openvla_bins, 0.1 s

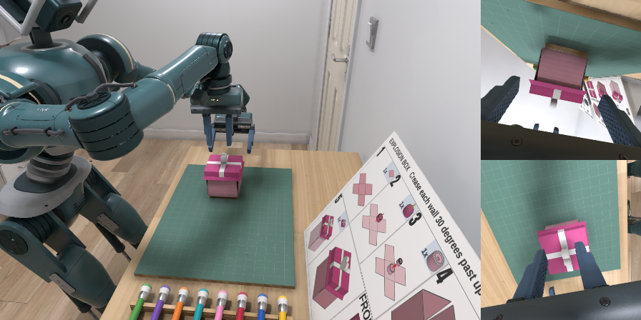R -49 -48 809, 2 87 49, -99 -3 10, 36. L -30 -35 988, -10 81 -58, 99 5 -11, 100. Base. Camera 541, -2 -87 -49

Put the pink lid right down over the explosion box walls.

done
